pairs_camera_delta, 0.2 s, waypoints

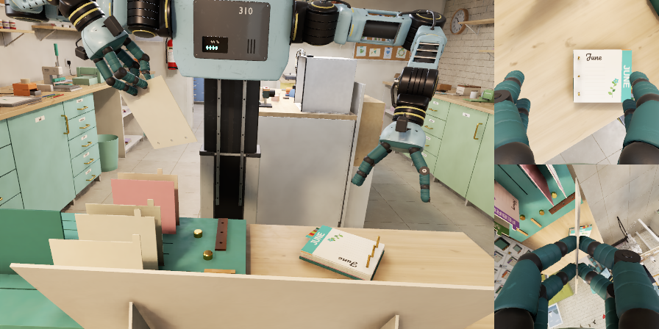R -219 -162 684, 54 77 34, 39 -59 71, 0, tips 19 -5 130, 19 7 130, -19 6 131, -19 -5 130. L 294 46 691, -27 96 -4, -84 -21 50, 112, tips 18 66 131, 19 -66 131, -19 -66 131, -19 66 131. Base. Camera 441, 4 -94 -33

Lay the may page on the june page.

R: position x=+54 y=+12 z=+2 rotation rx=+3.9 ry=+12.0 rz=-5.0 thumb thumb_x=+0 thumb_y=+21 thumb_z=-13 index index_x=+0 index_y=-32 index_z=-23 middle middle_x=+0 middle_y=-33 middle_z=-24 ring ring_x=+0 ring_y=+30 ring_z=-23 | L: position x=+0 y=+0 z=+0 rotation rx=+0.0 ry=+0.0 rz=+0.1 thumb thumb_x=+0 thumb_y=+0 thumb_z=+0 index index_x=+0 index_y=+0 index_z=+0 middle middle_x=+0 middle_y=+0 middle_z=+0 ring ring_x=+0 ring_y=+0 ring_z=+0 | base forward=+0 left=+0 turn_left=+0.0
